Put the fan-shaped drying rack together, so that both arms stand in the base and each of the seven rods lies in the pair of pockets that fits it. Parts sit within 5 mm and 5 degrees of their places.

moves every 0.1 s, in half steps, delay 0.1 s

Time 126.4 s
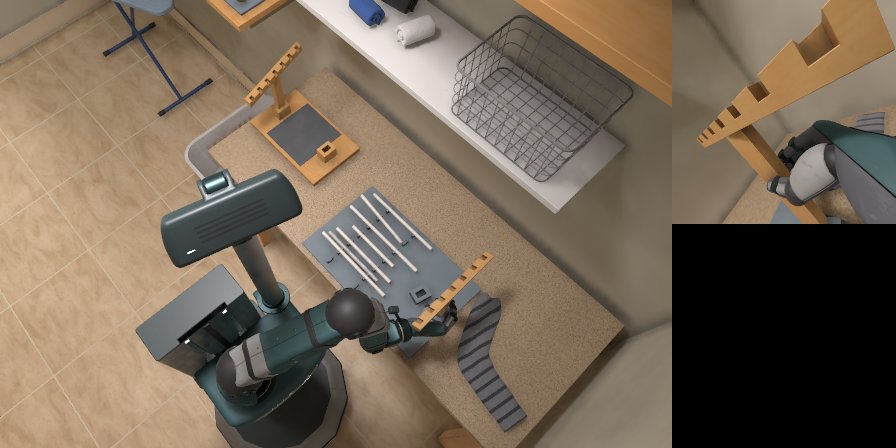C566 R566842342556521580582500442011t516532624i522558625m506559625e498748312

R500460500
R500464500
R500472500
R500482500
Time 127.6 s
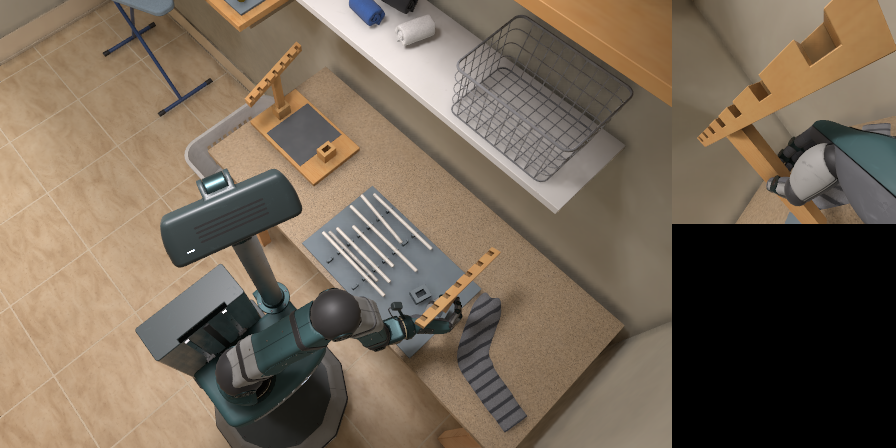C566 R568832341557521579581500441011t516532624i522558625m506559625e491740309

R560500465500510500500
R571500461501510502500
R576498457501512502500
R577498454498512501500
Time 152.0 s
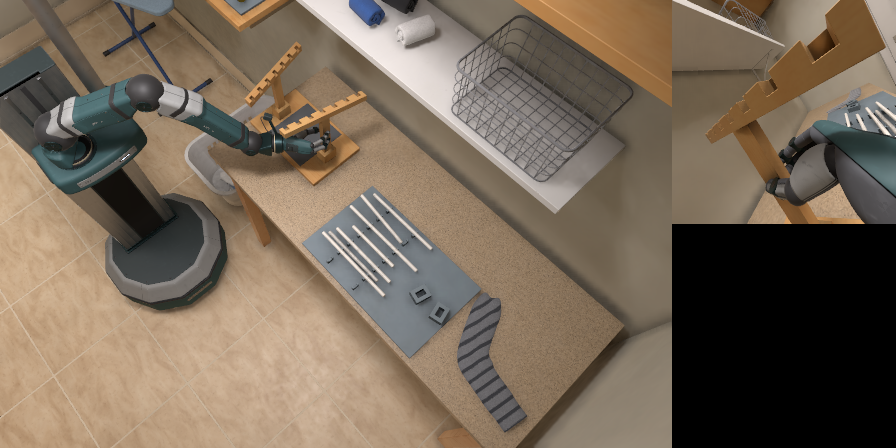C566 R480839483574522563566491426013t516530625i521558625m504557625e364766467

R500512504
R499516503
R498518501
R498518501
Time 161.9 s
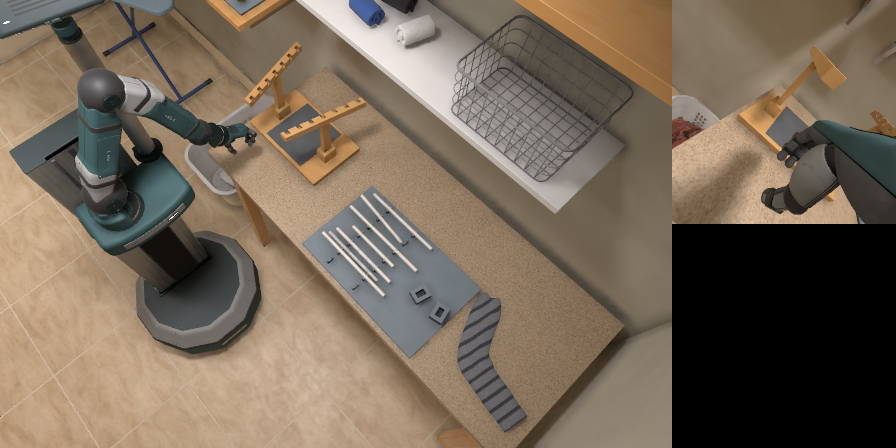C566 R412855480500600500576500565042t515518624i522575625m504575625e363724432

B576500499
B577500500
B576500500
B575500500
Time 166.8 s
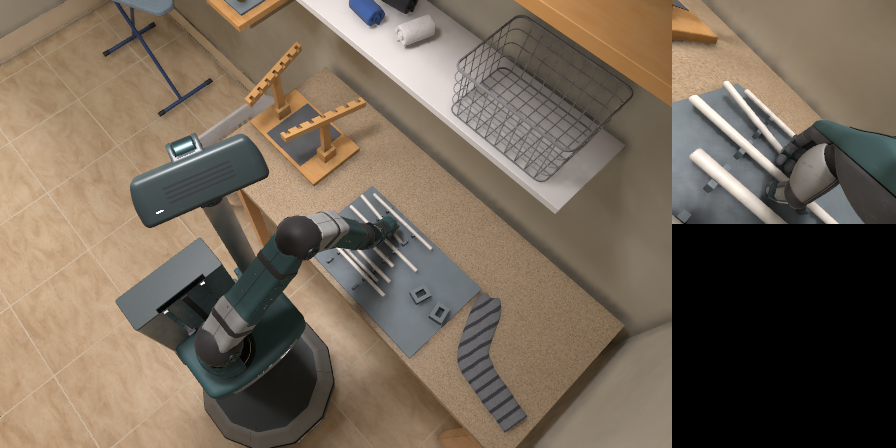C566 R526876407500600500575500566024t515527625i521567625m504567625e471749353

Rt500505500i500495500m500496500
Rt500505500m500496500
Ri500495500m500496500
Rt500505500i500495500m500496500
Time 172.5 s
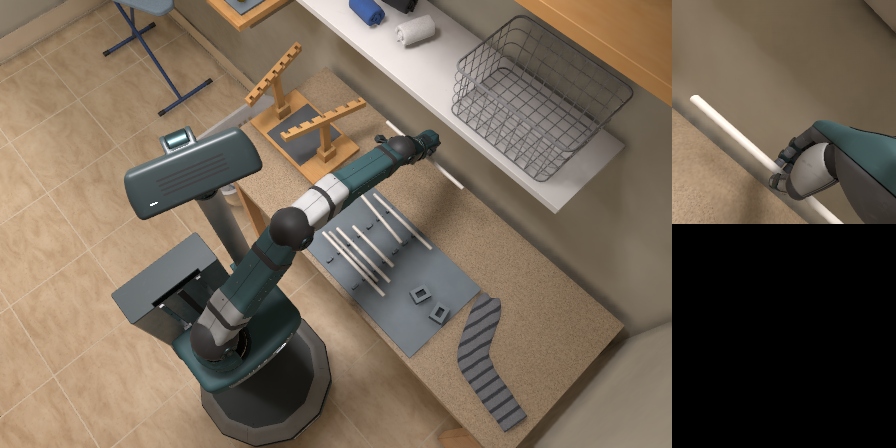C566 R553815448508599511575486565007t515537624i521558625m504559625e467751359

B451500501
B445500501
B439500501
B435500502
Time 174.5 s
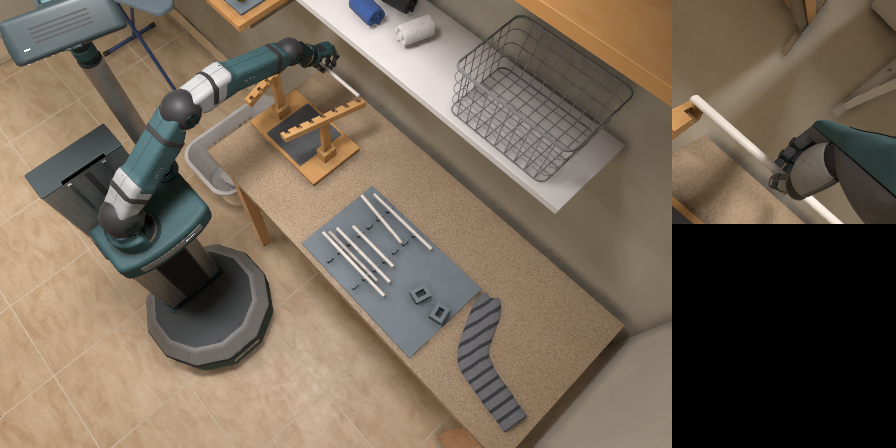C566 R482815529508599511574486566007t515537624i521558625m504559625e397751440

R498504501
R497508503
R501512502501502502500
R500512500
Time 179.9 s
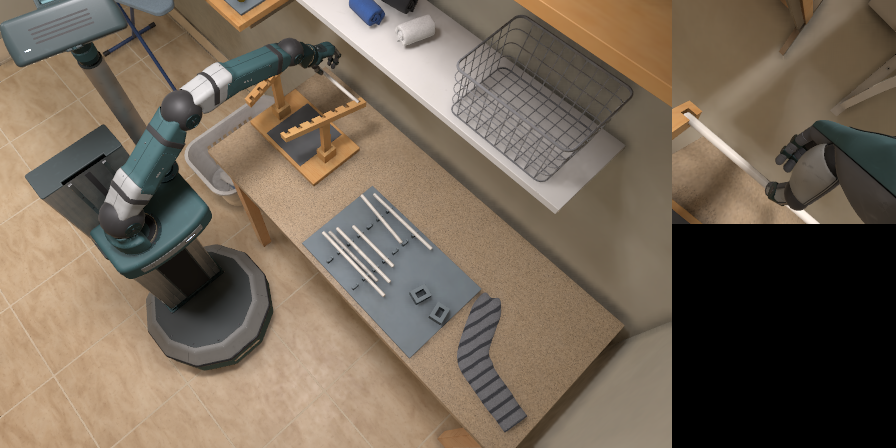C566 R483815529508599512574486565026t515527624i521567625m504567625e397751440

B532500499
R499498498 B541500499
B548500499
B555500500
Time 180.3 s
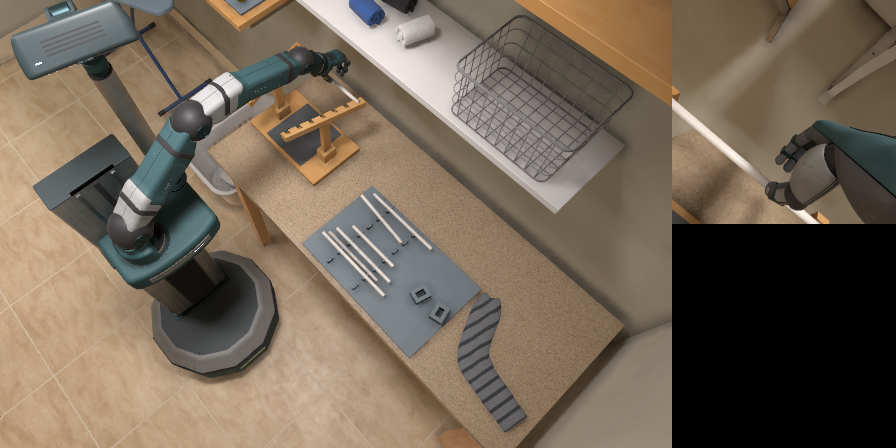C566 R491815519508599512574486565026t515527624i521567625m504567625e406751430

B561500500
B566500499
B569500499
B571500499
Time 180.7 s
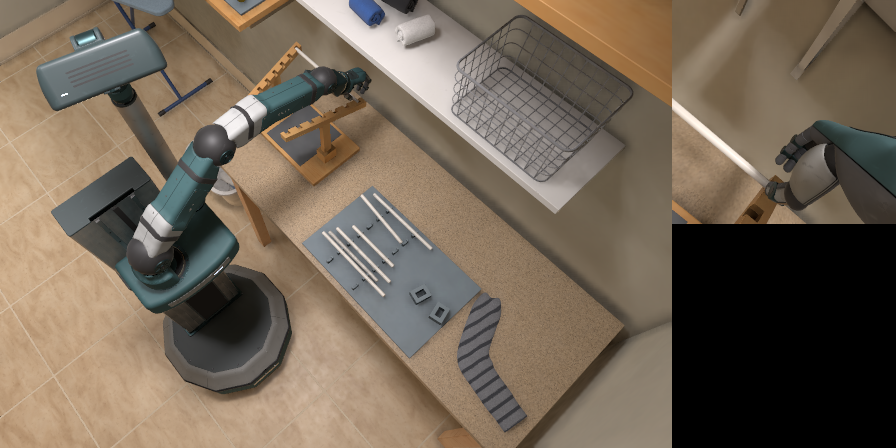C566 R508815500508599512574486565026t515527624i521567625m504567625e422751411

B572500499
B572500499
B569500499
B565500499
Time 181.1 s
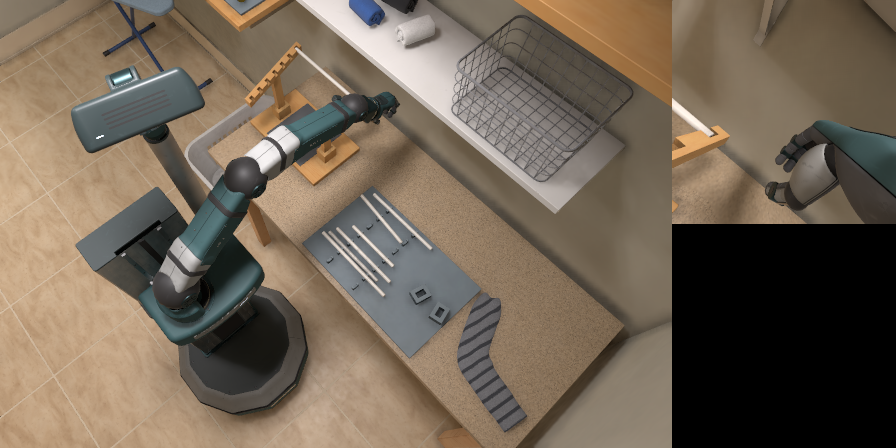C566 R528815477508599512575486565026t515527624i521567625m504567625e442751389

B561500499
B555500500
B548500500
B541500500
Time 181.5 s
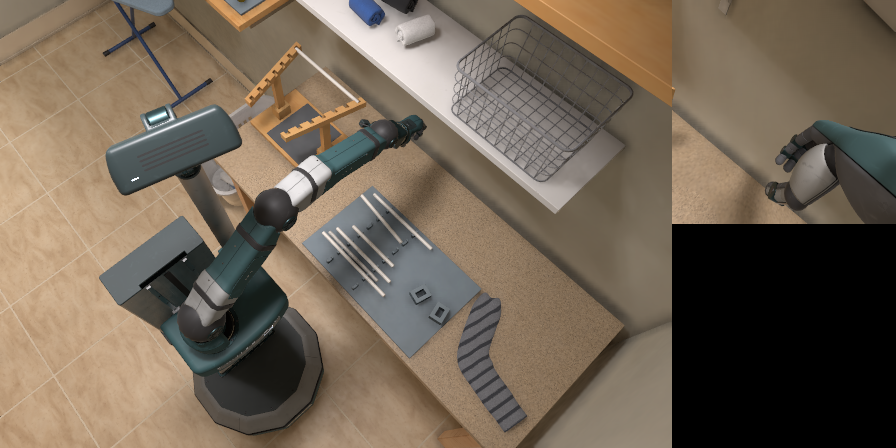C566 R546815457508599512575486565026t515527624i521567625m504567625e459751369

B532500499
B523500499
B513500500
hold
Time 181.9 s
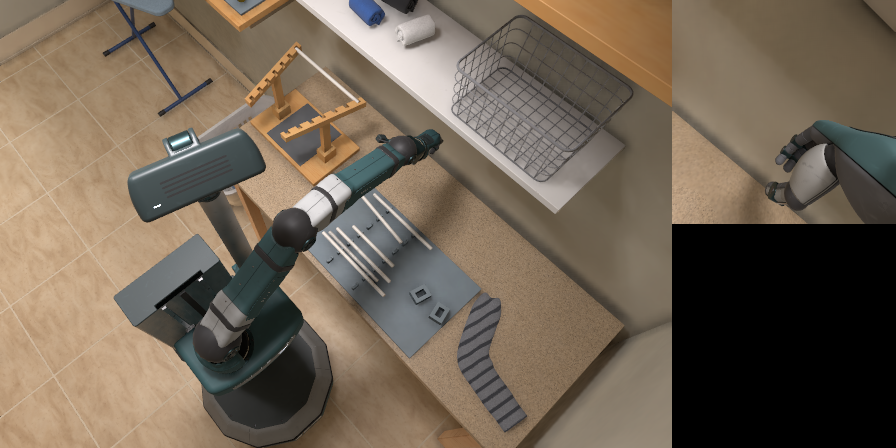C566 R556815446508599512575486565026t515527624i521567625m504567625e469751358

hold
hold
hold
hold
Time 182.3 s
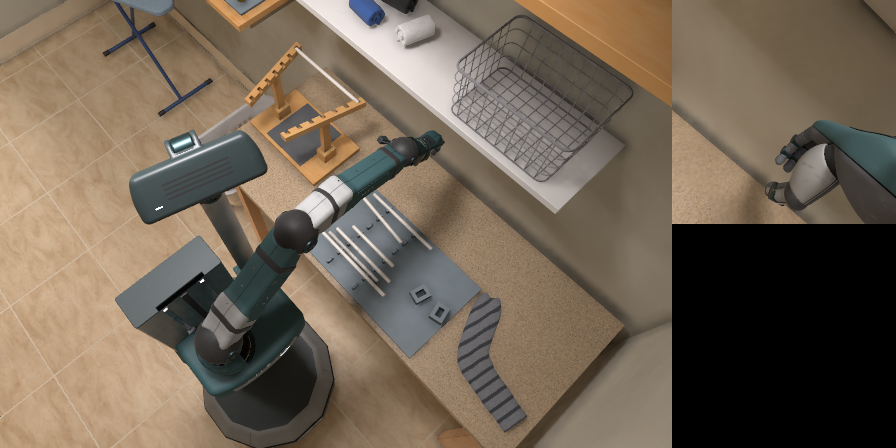C566 R556815445508599512575486565026t515527624i521567625m504567625e470751357

hold
R487506488
R475514473499500498500
R460522455501498497500
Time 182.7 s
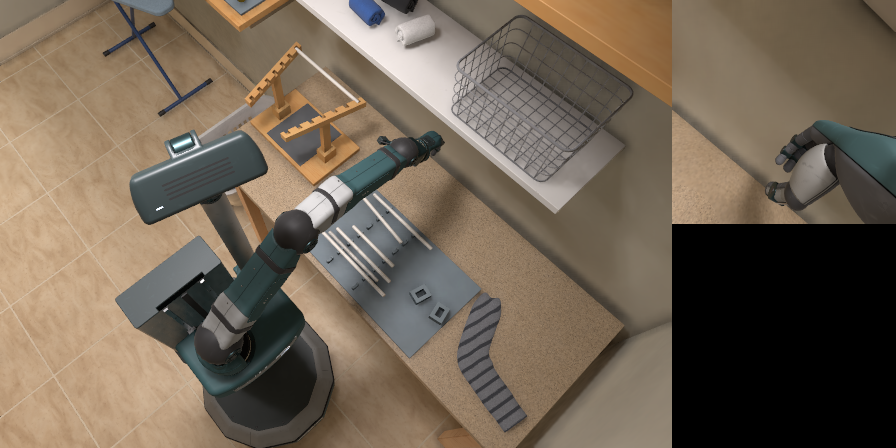C566 R555815445508599512575486565026t515527624i521567625m504567625e469749357

R447530445
R441536439499498498500
R441540434499498496500
R442546430
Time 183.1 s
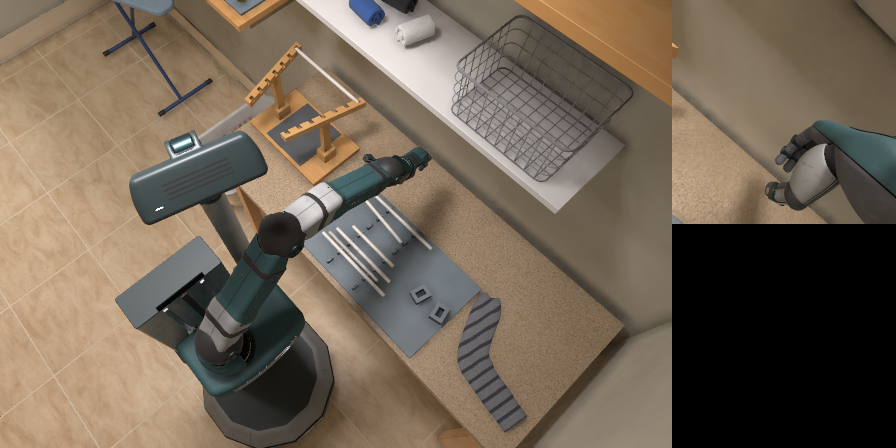C566 R545821434510599513574484565026t515527624i521567625m504567625e462739350

R442552430499500498500
R441556434499500498500
R440556437
R443558438
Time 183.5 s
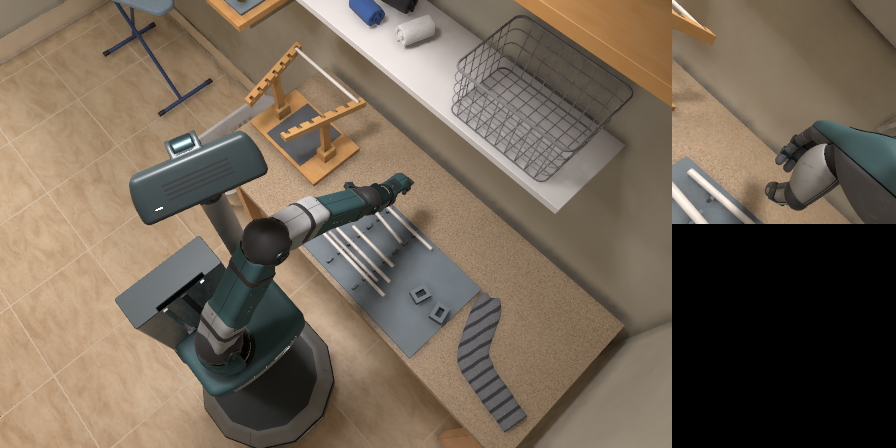C566 R533832420513598513573482566026t515527624i521567625m504567625e456731344

R445560439499500498500
R447562439
R447562439
R447562439498502501500
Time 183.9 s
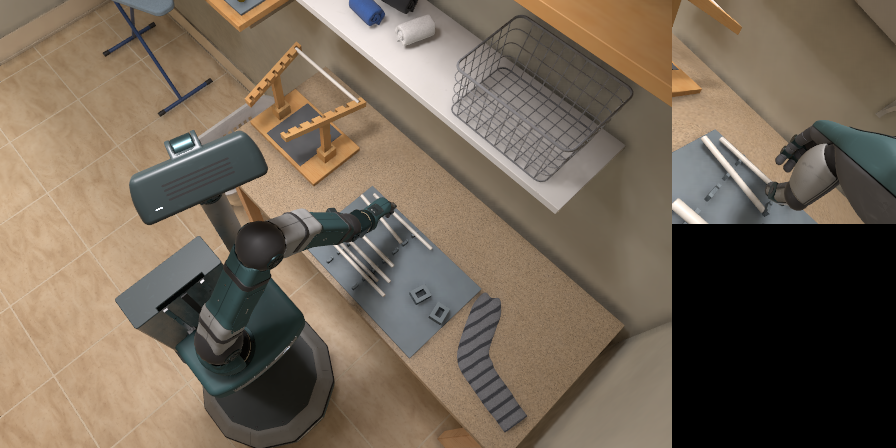C566 R521844407514598513573481566026t515527624i521567625m504567625e454729341

R448564440
R449570442
R450572446500502500500
R457564454
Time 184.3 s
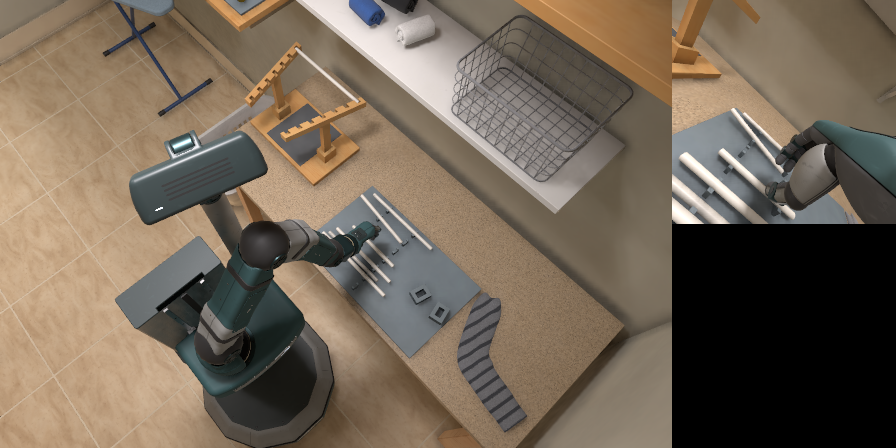C566 R510858394514598512573481565026t515527624i521567625m504567625e457731343

R464552462
R475538473
R483528483
R489524489
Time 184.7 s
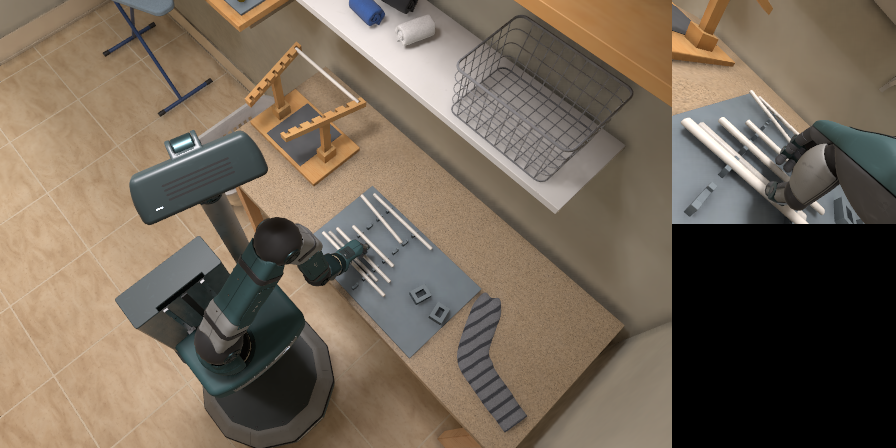C566 R502869386515598513574481564026t515527624i521567625m504567625e462737347

R496522495
R499520498
R499518498
R499514498
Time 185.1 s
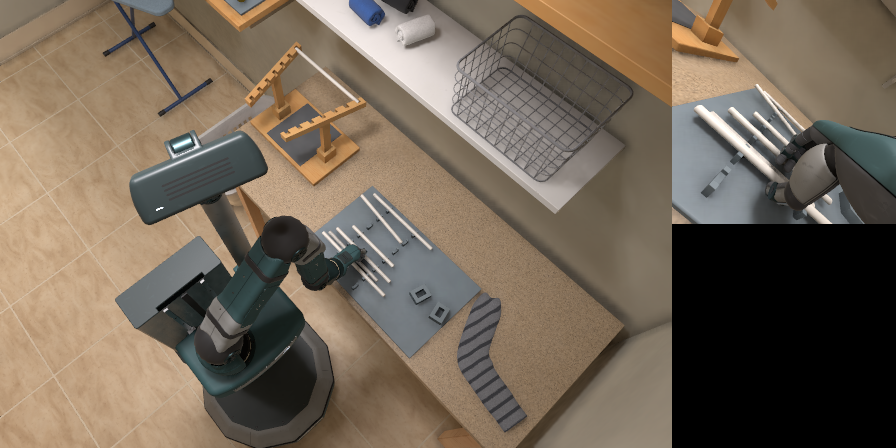C566 R501874385515598512574481564026t515527624i521567625m504567625e465740349

R499510498
hold
R500502500
hold
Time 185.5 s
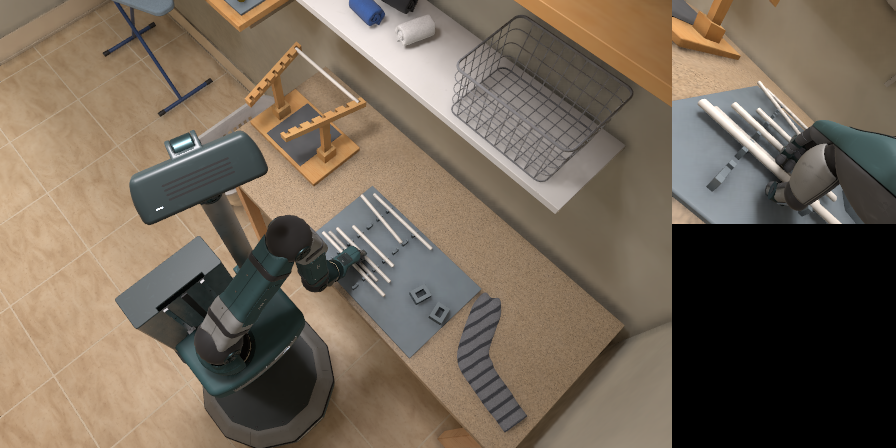C566 R501876385515598512574481564026t515527624i521567625m504567625e467742351

hold
Rt500503500i500495500m500496500
hold
Ri500495500m500496500
Rt500503500i500495500m500496500
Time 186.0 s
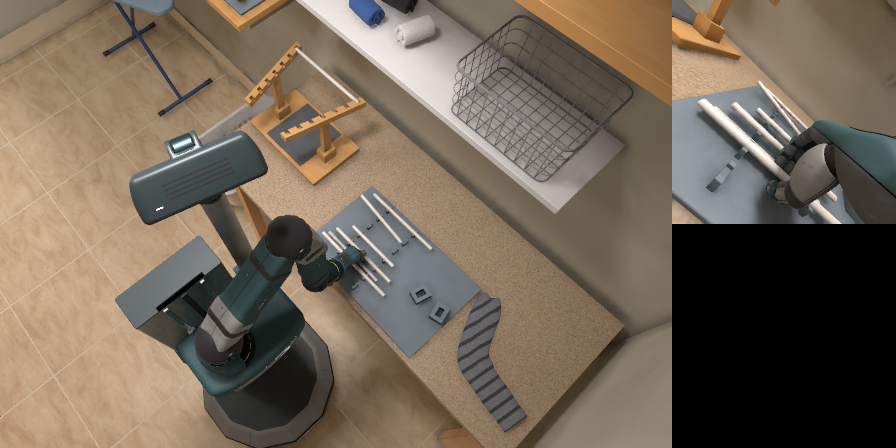C566 R501876385515598512574481564020t515529624i521563625m504564625e467742351

Ri500495500m500496500
Rt500503500i500495500m500496500
Rt500503501i500495500m500496501
Rt500503501i500499500m500496501
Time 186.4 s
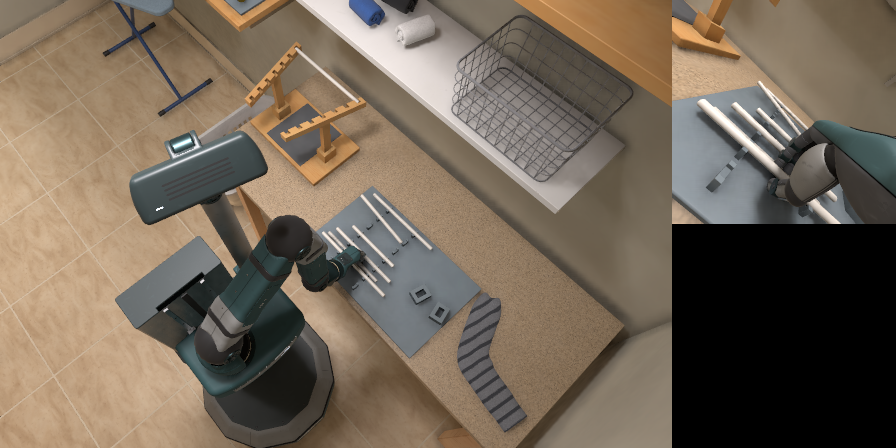C566 R501876385515598512574481564013t515532624i521559626m504560625e467742351

Rt500504500m500495500
Rt500506500m501500499
Rt500506500
Rt500502499i500496499m501496499
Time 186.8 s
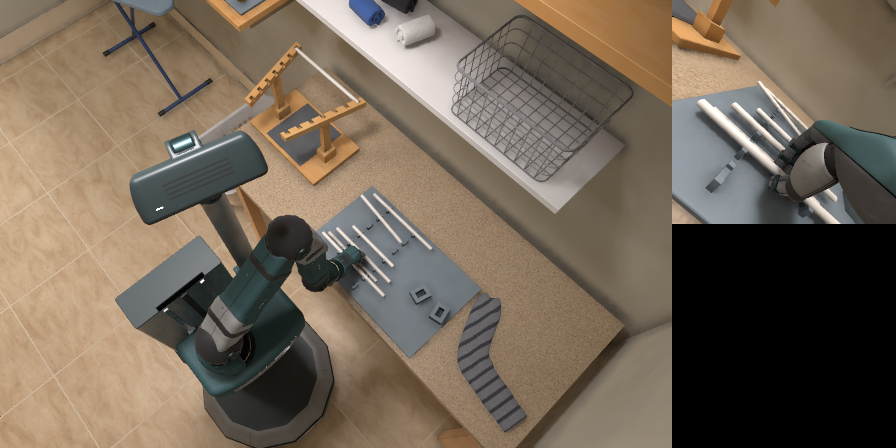C566 R501876385515598512574481564008t515535625i521559626m504559626e467742351

Rt500505498i500493498m500494498
Rt501508496i499491497m500492498
Rt501510496
hold
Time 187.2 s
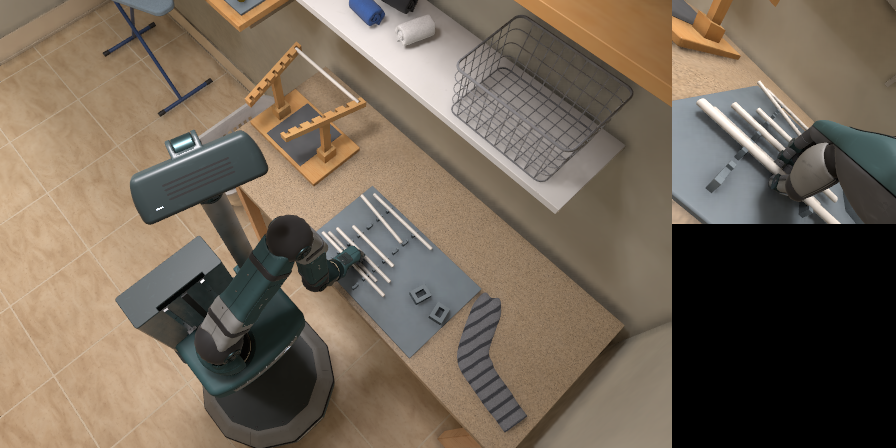C566 R501877385515598512574481564005t515536624i521556625m504557626e467743351

hold
Rt500504499
Rt499498502i501499501m500499501
hold
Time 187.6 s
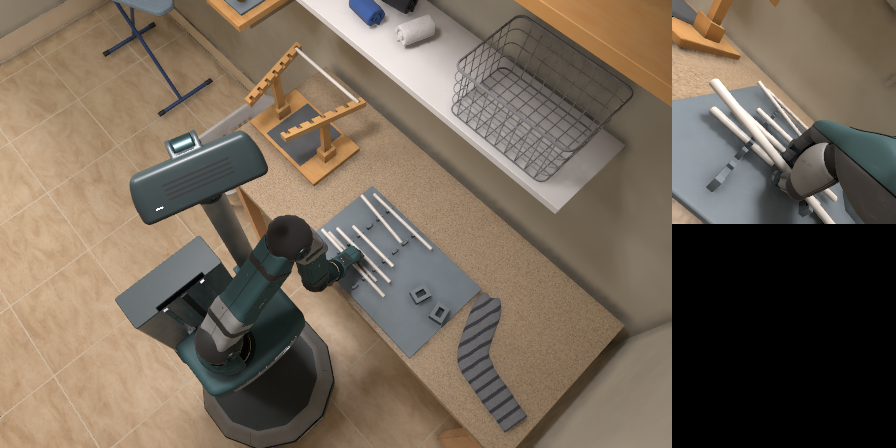C566 R501876385515598512574481564000t515541623i521553624m504552624e467743351

R500494500t500499502
R500488500t500503501i500498501
R499482498t500502500i499500500
R499472498t501504498i499497498
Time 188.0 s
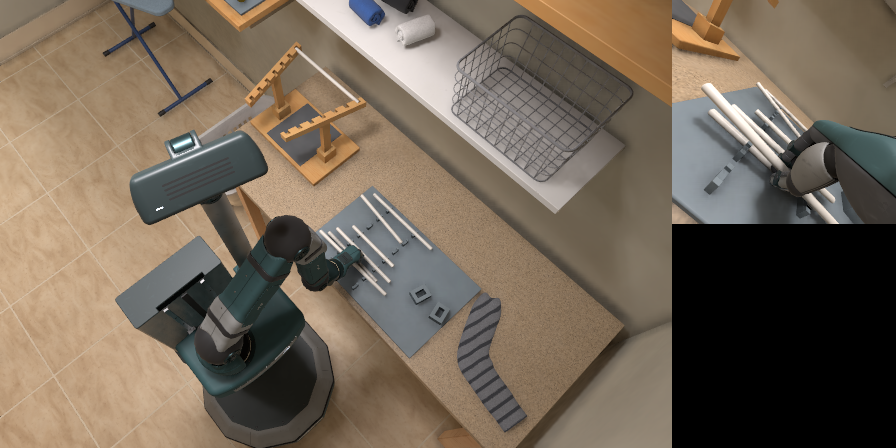C566 R501875385515598512574481564000t515540625i522553626m504551625e466741350

R503452501t501507497i499492496m500498499
R503432503501500502500t502511495m500497498
R507420506t502509497
R512418510500500500500
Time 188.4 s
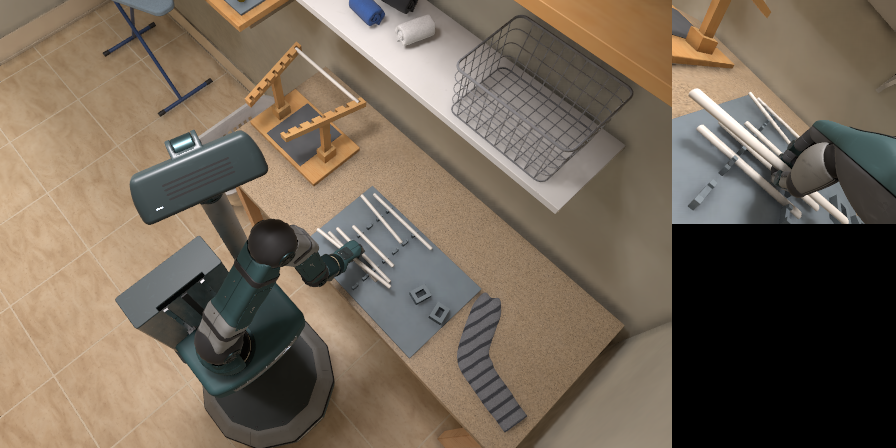C566 R501864385514598512574481564000t515542623i521551625m504550624e460734344

R522418518
R528420524
R535424530
R540428534
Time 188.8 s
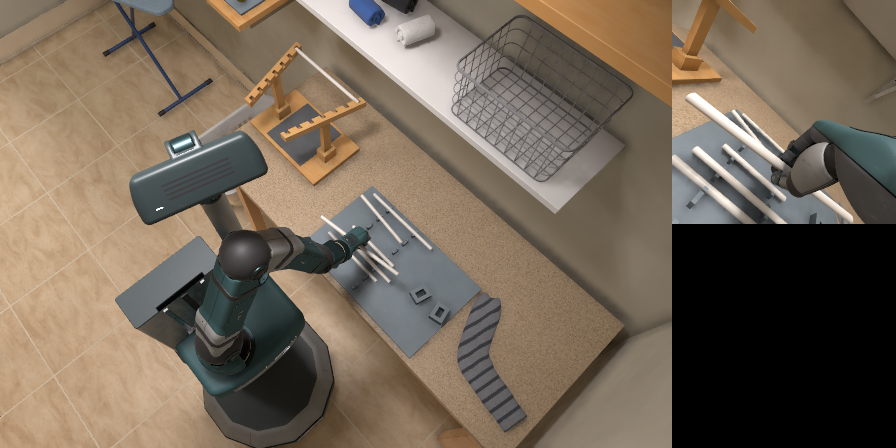C566 R506847389515598512574481564000t515542623i521551625m504550624e448724334

R547434540
R548442542
R551446545
R552450547
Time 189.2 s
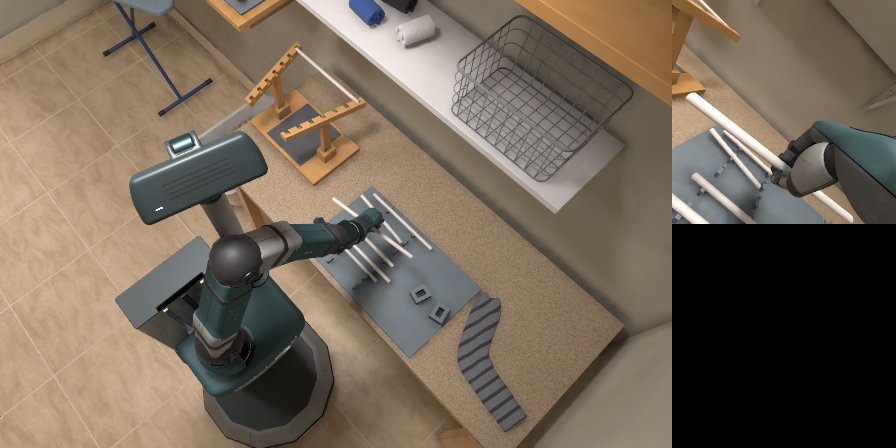C566 R516833398514598512574481564000t515542623i521551625m504550624e444722331

R553454551
R556458552
R558462553
R559466555
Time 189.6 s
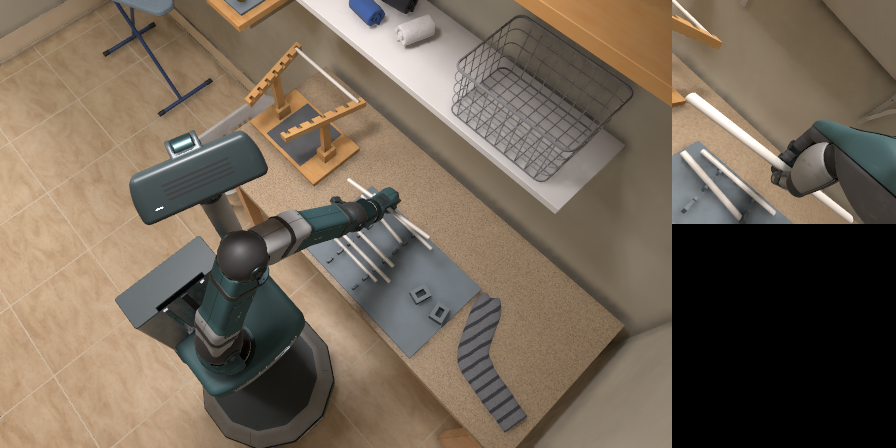C566 R528824408514598512574482564000t515542623i521551625m504550624e447724334

R560470557
R562472558
R562474558502500499500
R561478554
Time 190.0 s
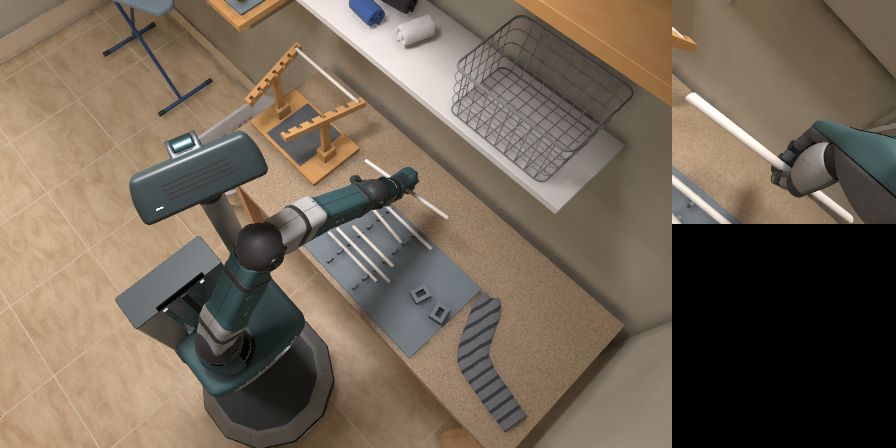C566 R541818420514598512574482564000t515542623i521551625m504550624e455729340

R555482550
R548486542
R535490532
R523494521
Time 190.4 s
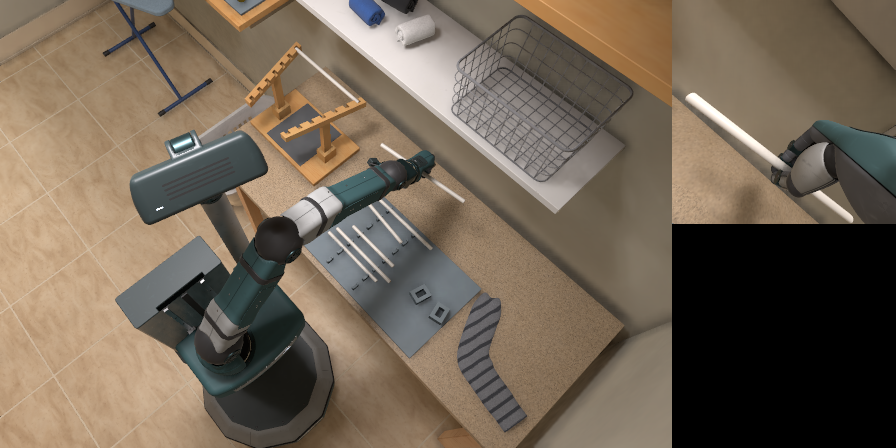C566 R552814430514598512574482564000t515542623i521551625m504550624e462737347

R511496511
R503498503
hold
hold
hold
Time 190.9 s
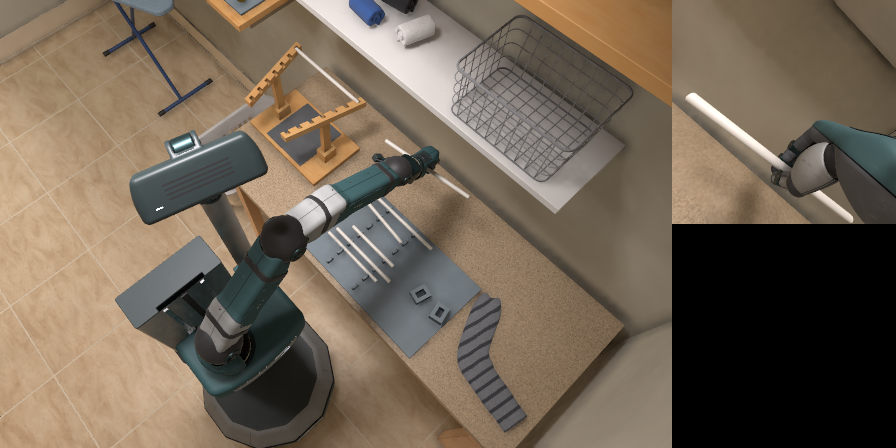C566 R554814432514598513574481564000t515542623i521551625m504550624e465740349

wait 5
R506500493
R515500484500502500500
R523500475498504501500
R527502469498506501500
